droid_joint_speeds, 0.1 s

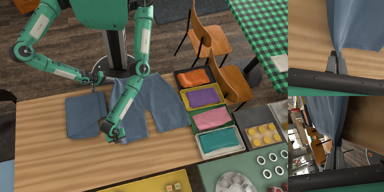R joints 88 18 -140 108 49 17 -79, 380 54 57, -24 82 -51, 20 -48 -86, 3. L joints 67 2 -60 32 38 -84 48, 809 156 67, 12 25 -96, -37 91 19, 4. Torso joints 711. Base. Camera 1048 271 1293, -41 1 -91, -5 100 3

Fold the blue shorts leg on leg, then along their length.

[-0.28, 0.26, 0.67, 0.35, 0.06, -1.22, -0.21, 0.99, 0.02, 0.13, -0.01, 0.24, -0.02, -0.27, 0.00, 0.97, -0.004, 0.000, 0.000, 0.00]
